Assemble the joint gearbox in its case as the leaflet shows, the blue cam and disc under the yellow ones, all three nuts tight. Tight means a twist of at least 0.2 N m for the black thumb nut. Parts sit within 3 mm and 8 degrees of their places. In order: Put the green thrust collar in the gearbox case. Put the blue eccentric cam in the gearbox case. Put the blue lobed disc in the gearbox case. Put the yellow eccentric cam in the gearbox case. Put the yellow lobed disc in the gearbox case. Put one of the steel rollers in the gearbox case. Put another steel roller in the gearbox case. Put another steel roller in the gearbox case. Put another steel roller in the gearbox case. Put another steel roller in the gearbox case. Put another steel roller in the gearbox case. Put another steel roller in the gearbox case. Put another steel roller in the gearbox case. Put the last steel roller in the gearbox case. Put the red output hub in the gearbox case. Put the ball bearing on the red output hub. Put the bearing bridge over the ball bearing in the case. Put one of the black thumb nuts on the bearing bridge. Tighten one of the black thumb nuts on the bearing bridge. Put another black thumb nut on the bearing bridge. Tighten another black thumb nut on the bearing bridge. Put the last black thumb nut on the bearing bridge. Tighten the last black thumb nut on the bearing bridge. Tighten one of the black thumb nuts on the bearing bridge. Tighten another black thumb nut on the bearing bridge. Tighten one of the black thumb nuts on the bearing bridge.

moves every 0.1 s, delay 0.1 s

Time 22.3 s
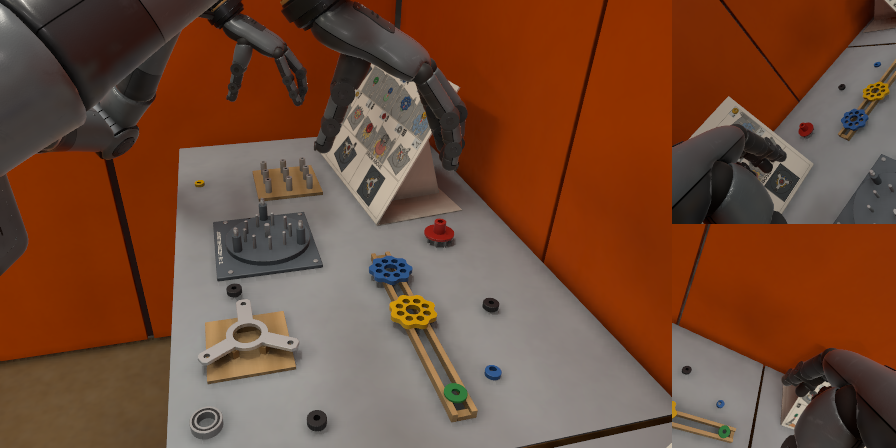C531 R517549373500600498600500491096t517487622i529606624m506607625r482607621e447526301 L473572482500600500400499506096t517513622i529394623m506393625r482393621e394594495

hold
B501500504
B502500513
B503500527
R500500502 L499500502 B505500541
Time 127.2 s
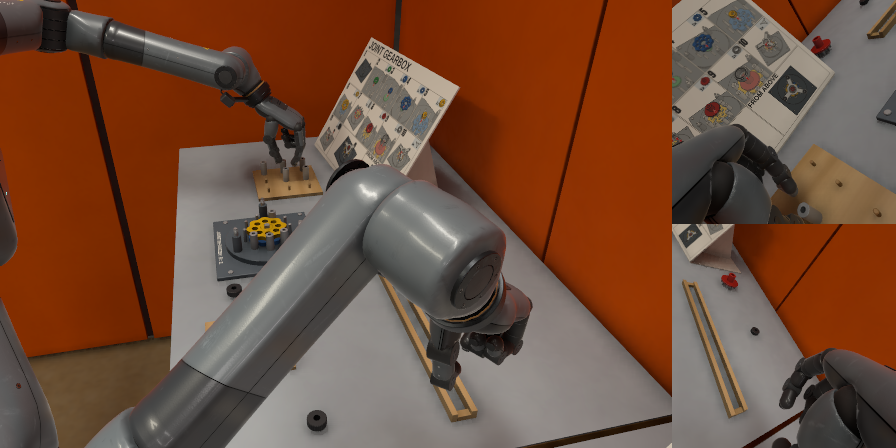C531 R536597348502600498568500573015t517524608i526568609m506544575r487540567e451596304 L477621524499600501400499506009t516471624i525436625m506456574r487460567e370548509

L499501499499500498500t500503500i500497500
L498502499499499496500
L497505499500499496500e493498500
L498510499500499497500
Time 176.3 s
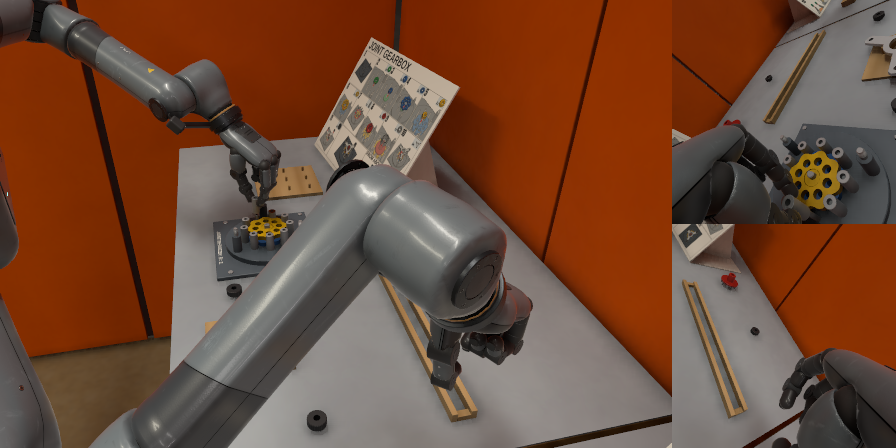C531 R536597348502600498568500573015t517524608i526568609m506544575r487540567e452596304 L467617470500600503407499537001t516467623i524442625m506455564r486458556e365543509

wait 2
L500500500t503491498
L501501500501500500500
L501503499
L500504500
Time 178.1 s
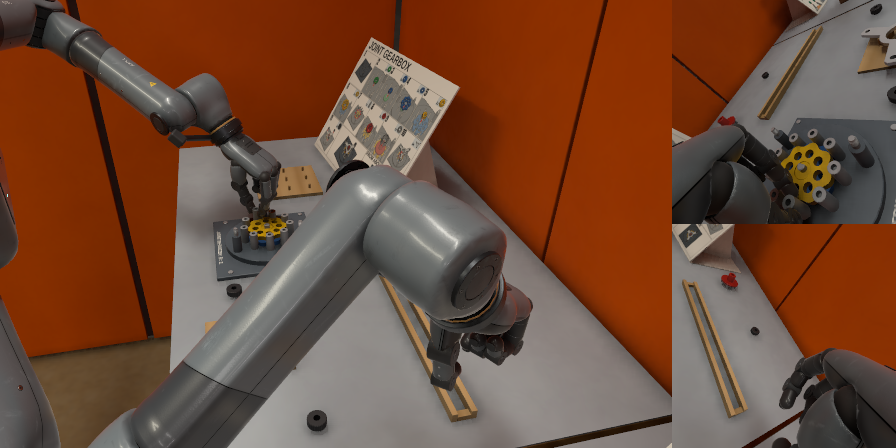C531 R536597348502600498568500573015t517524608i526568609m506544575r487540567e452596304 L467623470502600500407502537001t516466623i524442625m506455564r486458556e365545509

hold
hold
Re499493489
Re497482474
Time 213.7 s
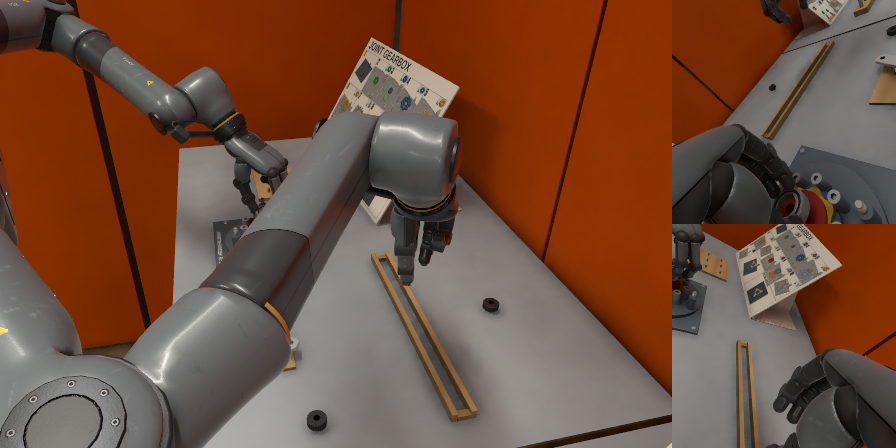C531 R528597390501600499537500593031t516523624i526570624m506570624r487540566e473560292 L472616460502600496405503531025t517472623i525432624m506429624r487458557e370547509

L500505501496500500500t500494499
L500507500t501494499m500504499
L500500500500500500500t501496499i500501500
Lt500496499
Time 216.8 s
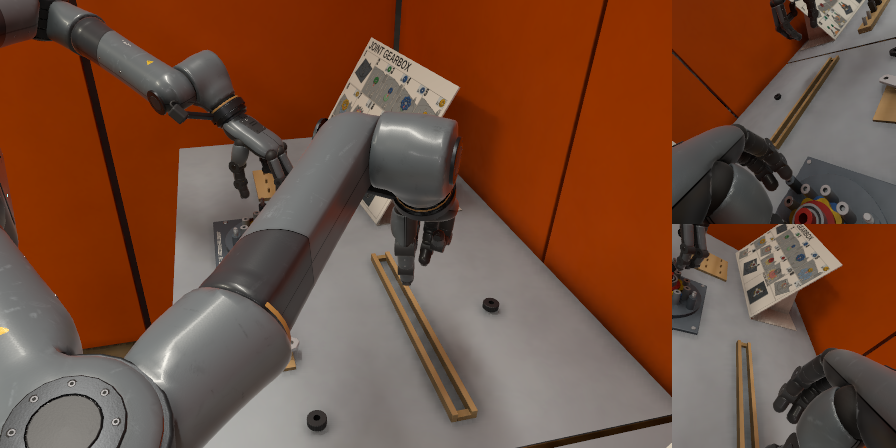C531 R528597390501600499537500593031t516523624i526570624m506570624r487540566e473560292 L472609460502600492405504531054t517490624i527416625m506424623r487460567e369542510

Lt500520497i502482498m500526459
Li501488498m500512468
hold
Lm500501494
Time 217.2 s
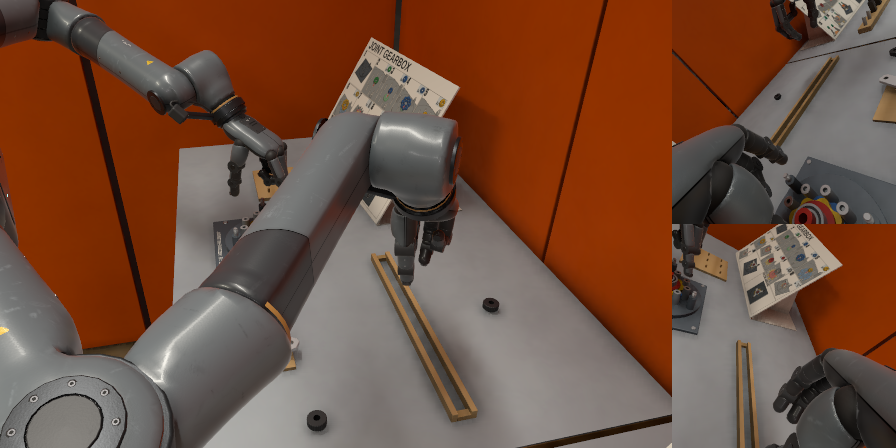C531 R528597390501600499537500593031t516523624i526570624m506570624r487540566e473560292 L472609460502600492405504531069t517511622i529395624m506456579r487460567e369542510

hold
hold
L500499495t500489502i499504501
L501499488500502500500t500488502i499510501
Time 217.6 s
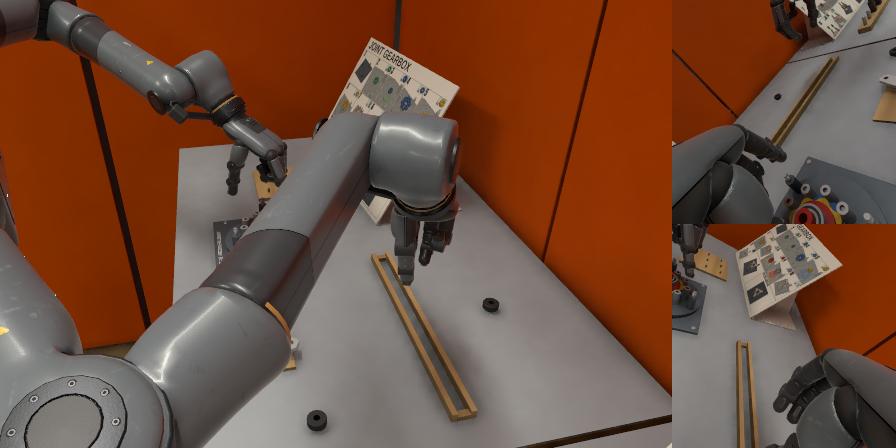C531 R528597390501600499537500593031t516523624i526570624m506570624r487540566e473560292 L472609459502600492405504531068t517510622i529396624m506456575r487460567e369542509

L501500477501504500500i499511501
L501501467501505500500t500494500i499505500
L500500456501507500500t500497500i499505500
L500500447502508500500t500491501i499508501m500500499r500500499
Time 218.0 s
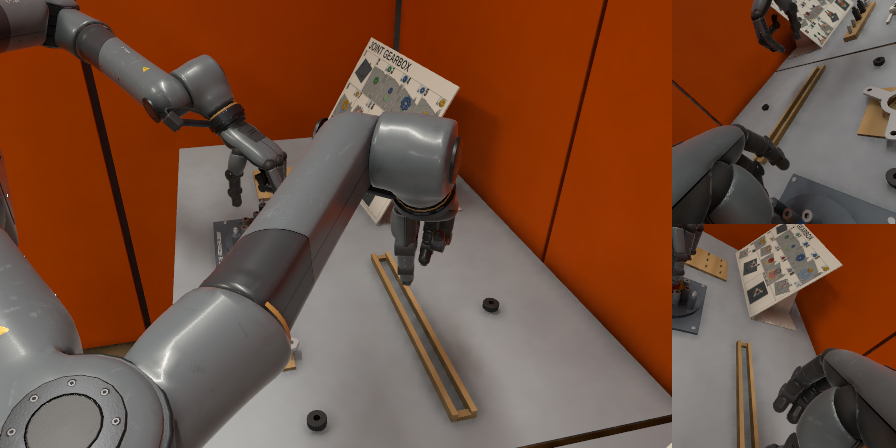C531 R528597390501600499537500593031t516523624i526570624m506570624r487540566e473560292 L472609446501600493408503539051t517499623i528406625m506456575r487460567e375547509

L501500443502508500500t500499500i500502500m500500499r500500501e536516491
L502500442502509500500t500501500m500501500r500500501
L502503442502509500500i500498499m500500501r500500501
L501509444502509500500
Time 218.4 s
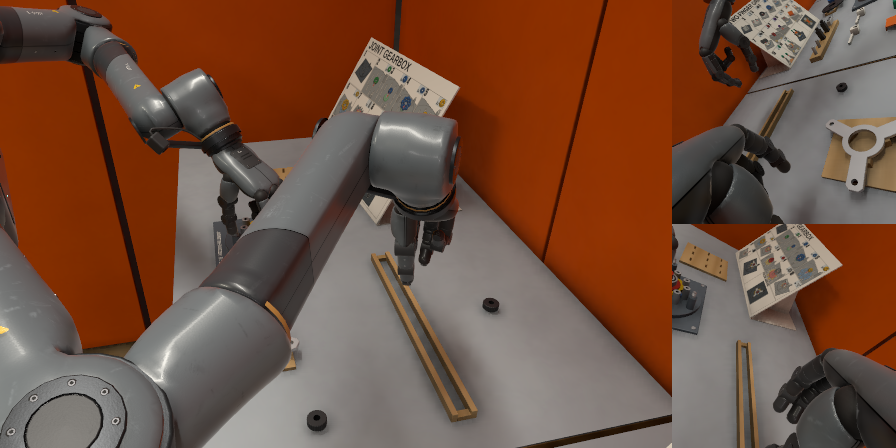C531 R528597390501600499537500593031t516523624i526570624m506570624r487540566e473560292 L473610421500600497414502551048t517498624i528409625m506457575r487460567e392555503

L501517447502508500500r500500499
L501523450502507500500
L501526459501506500500
L501525470500505499500
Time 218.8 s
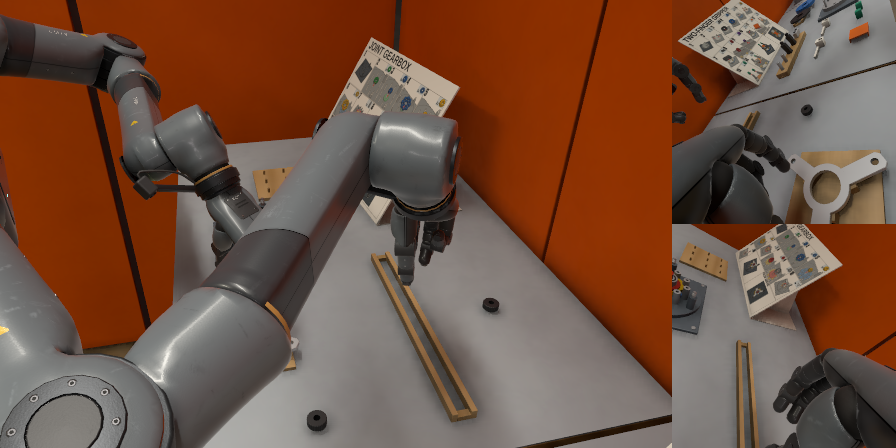C531 R528597390501600499537500593031t516523624i526570624m506570624r487540566e473560292 L473619400499600500420499560049t517498624i528409625m506456575r487460566e407565492

L500519483500503499500e508511488
L499512493
L499505498
hold
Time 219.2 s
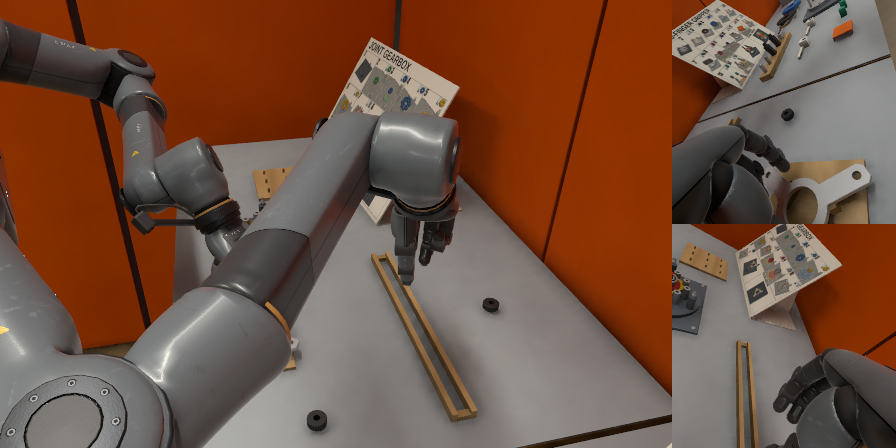C531 R528597390501600499537500593031t516523624i526570624m506570624r487540566e473560292 L473625395500600500421499562049t517498624i528409625m506456575r487460566e409568489

hold
L500504499
L500508498
L499510498
L499509499
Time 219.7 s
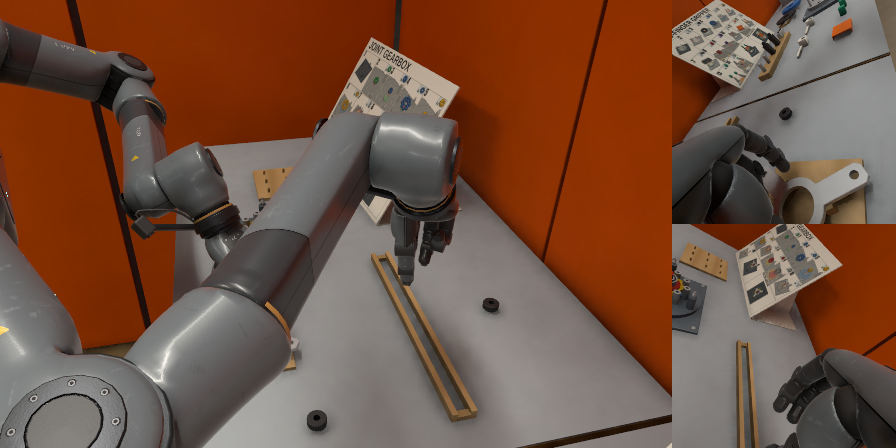C531 R528597390501600499537500593031t516523624i526570624m506570624r487540566e473560292 L473627394500600500421500562049t517498624i528409625m506456575r487460566e409570488

L500506500
hold
hold
hold
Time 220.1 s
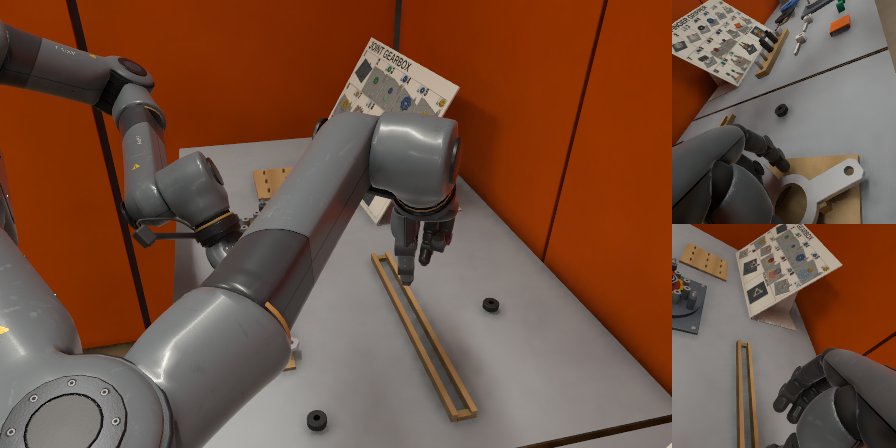C531 R528597390501600499537500593031t516523624i526570624m506570624r487540566e473560292 L473629394500600500421500562049t517498624i528409625m506456575r487460566e408571487

Lt500496500i499506500
hold
Lt500496500i499506500
Lt500496500i499506500
Lt500496500i499506500
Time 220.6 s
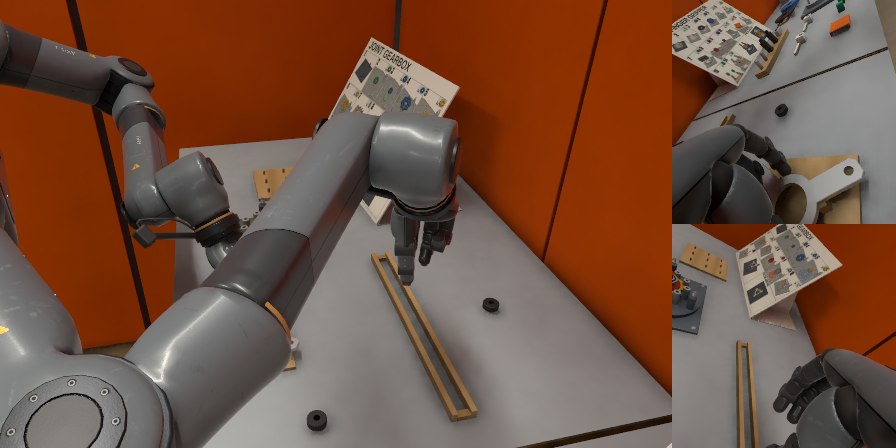C531 R528597390501600499537500593031t516523624i526570624m506570624r487540566e473560292 L473629394500600500421500562042t517494624i527416625m506456575r487460566e408571487

Li499505500
Lt500497500i500501500
Lt500498500i500504500m500500499
Lt500491500i499511499m500500497r500500498
Lt501484499i499518497r500500497
L500498500t502482499i499517497m500500497r500500497
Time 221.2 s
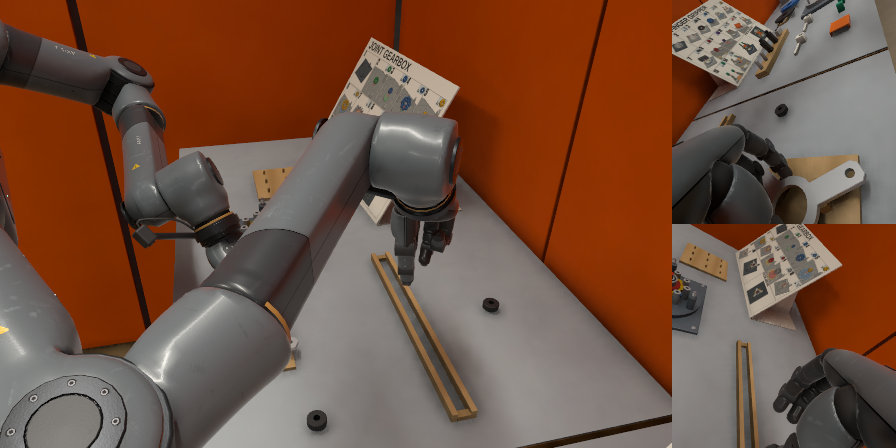C531 R528597390501600499537500593031t516523624i526570624m506570624r487540566e473560292 L473629394500600500421500562036t516492624i526421625m506456573r487460565e408571487

L500495500t502480498i498518497m500500497r500500497
L500489503m500500497r500500497
L499483508m500500497r500500497
L500478516t503481498i498519496m500500497r500500497
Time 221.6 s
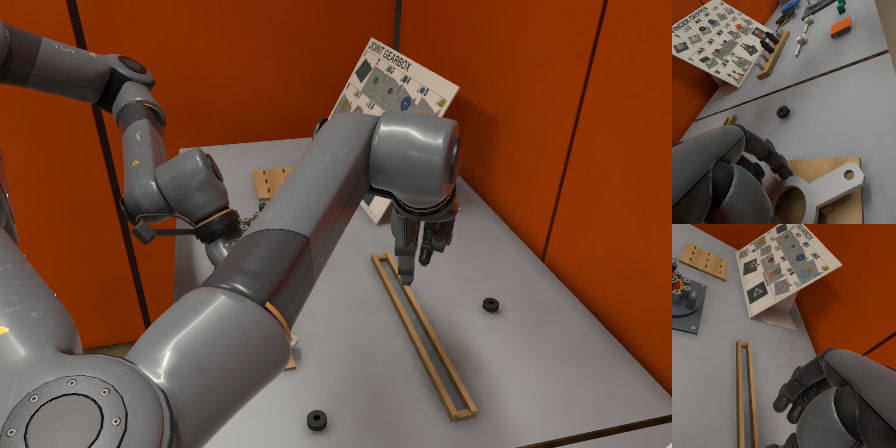C531 R528597390501600499537500593031t516523624i526570624m506570624r487540566e473560292 L473626395500600500421500562035t515490624i526421625m506456570r487460561e408569489

L500475527501500500500
L500477539t504482498m500500497r500499497
L500482549e474470527
L499489555501500499500m500500497e468470526
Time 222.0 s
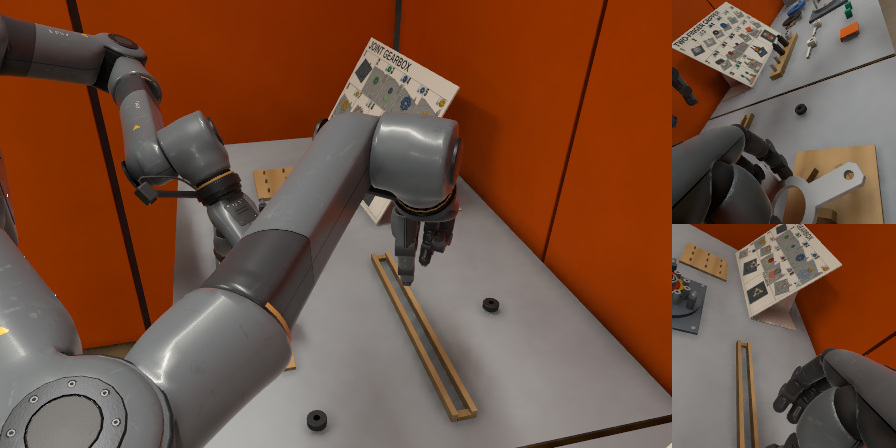C531 R528597390501600499537500593031t516523624i526570624m506570624r487540566e473560292 L473616409500600501421500562035t516490624i526422625m506456566r487459558e400558499

L499494557m500499498r500499499
L499498558501500500500
L499499557
L499499556501500500500
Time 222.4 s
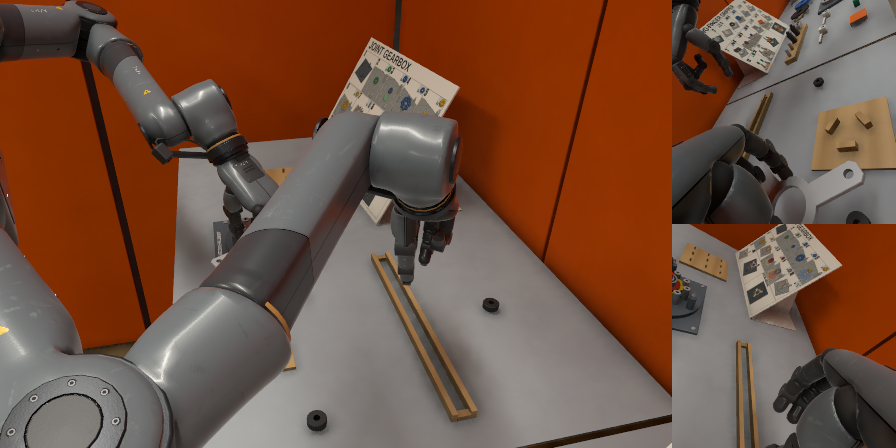C531 R528597390501600499537500593031t516523624i526570624m506570624r487540566e473560292 L472614434501600502421500562035t516491623i526422625m506455564r487458557e385547507

L499500553
L500501546501500500500
L500502536501500499500
L500503524
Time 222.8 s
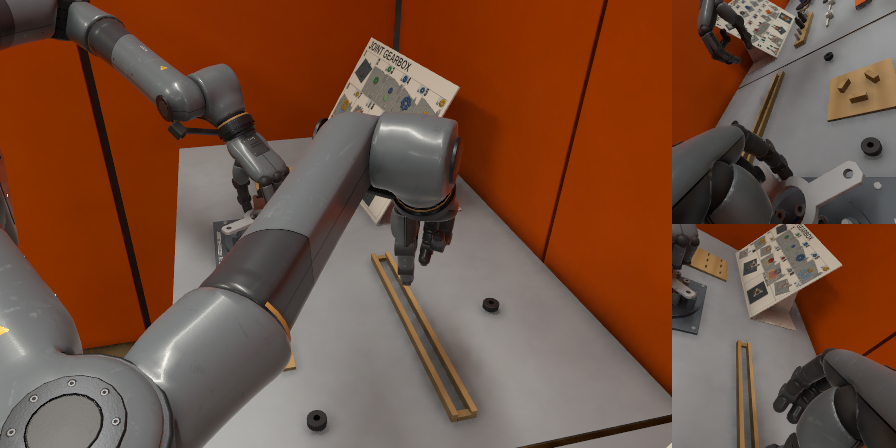C531 R528597390501600499537500593031t516523624i526570624m506570624r487540566e473560292 L472614455502600503422500562035t516491623i526422625m506455564r487458557e377540509

L499506513
L500506505501500501500
L500503501
hold
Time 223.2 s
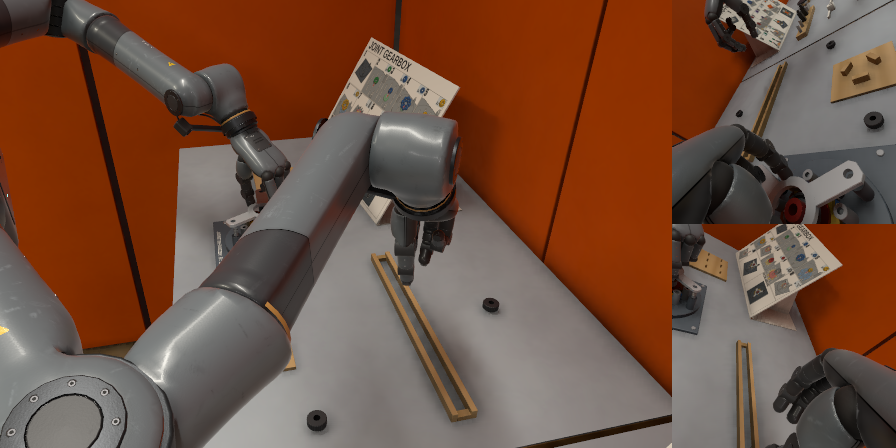C531 R528597390501600499537500593031t516523624i526570624m506570624r487540566e473560292 L472617460502600504422499562035t516491623i526422625m506455564r487458557e376541509

hold
L500500500500499499500
L501501499499498499500
L501503499499498499500
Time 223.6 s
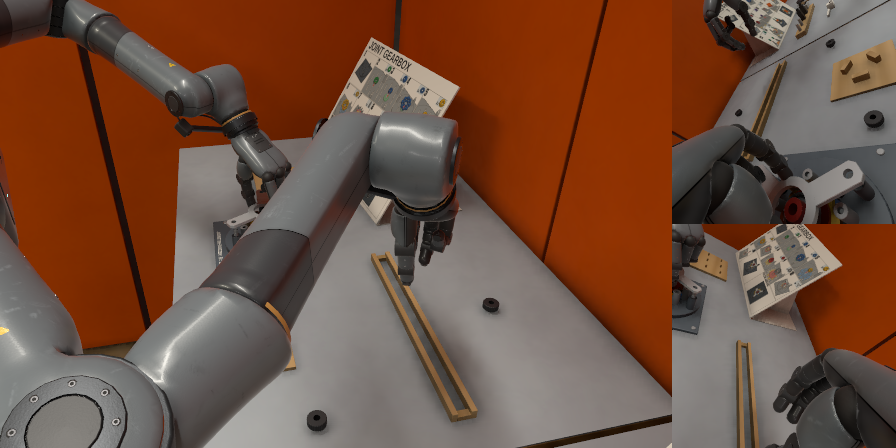C531 R528597390501600499537500593031t516523624i526570624m506570624r487540566e473560292 L472617460503600504421500561035t516491623i526422625m506455564r487458557e376541509

L501504500e501500500
L500505500
L500504500
L500504500
